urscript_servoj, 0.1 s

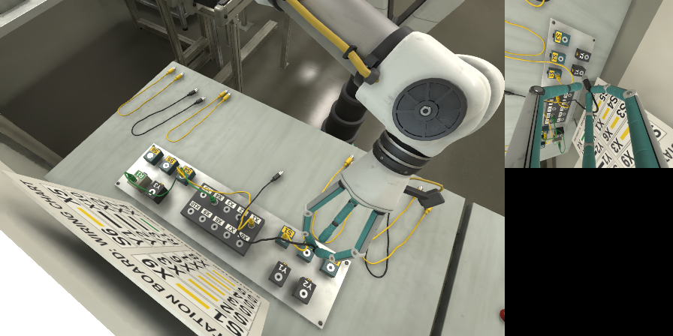R joints 114 15 -106 82 -95 79 -95, 654 16 236, 45 -12 -88, 84 -27 47, 14, tips 0 -22 200, 8 7 199, -6 4 199. Torso joints 387. Base. Camera 772 -46 688, -40 -22 -89, -45 89 -2
servoj([1.9816, 0.2594, -1.8521, 1.4254, -1.6623, 1.3719, -1.6662])
rq_move(235)
set_thumb([0.000, -0.022, 0.200])
set_index([0.008, 0.007, 0.199])
set_middle([-0.006, 0.004, 0.199])
set_torso([0.387])
set_base([0.000, 0.000, 0.0000])

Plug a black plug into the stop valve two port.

servoj([1.9474, 0.1581, -1.9143, 1.3842, -1.8216, 1.3054, -1.6061])
rq_move(254)
set_index([-0.001, 0.006, 0.196])
set_middle([0.003, 0.003, 0.196])
set_base([0.000, 0.000, 0.0001])
